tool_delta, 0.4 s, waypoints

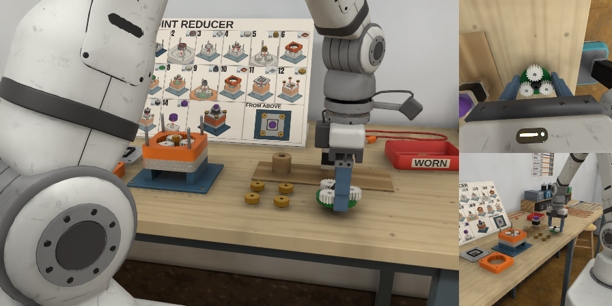R 173 304 626, 0 100 0, -23 0 -97, 63. Base. Camera 334, 0 35 94, 100 1 0

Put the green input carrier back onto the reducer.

R491499397500500500495
